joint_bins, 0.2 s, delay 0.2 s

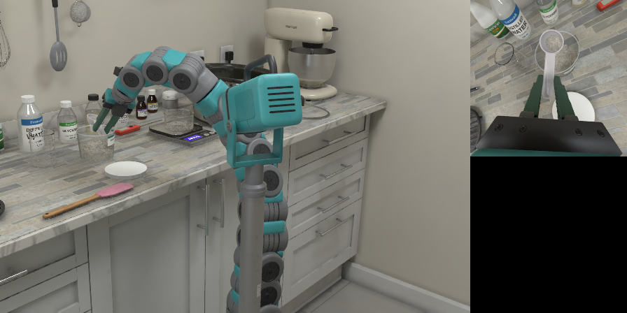R joints -69 -2 13 11 -62 34 -119, 532 110 1013, 63 5 -78, -37 -86 -35, 22. Torso joints 215. Camera -827 1163 1528, 60 -73 -33, -77 -64 2

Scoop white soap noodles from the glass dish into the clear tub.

114 126 130 129 112 129 138 0 127
